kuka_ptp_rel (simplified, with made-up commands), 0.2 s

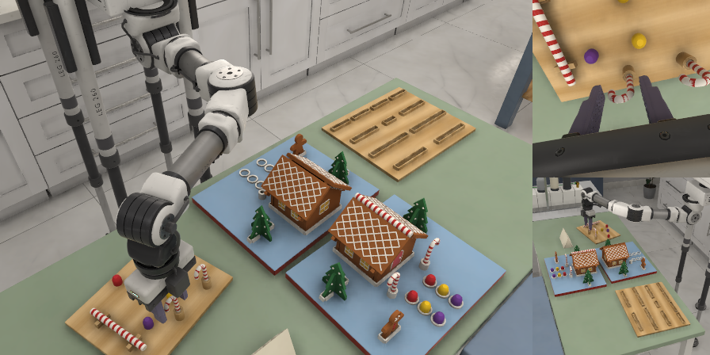R joints -1 97 91 63 84 93 102, 794 -331 70, 0 2 -100, -27 96 2, 44. Torso joints 555. Base. Camera 1234 -487 781, -56 47 -68, 65 76 0

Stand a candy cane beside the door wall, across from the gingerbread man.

PTP_REL {A1 0.26, A2 -0.01, A3 0.05, A4 -0.42, A5 -0.09, A6 0.25, A7 0.17}
GRIP(3.8)
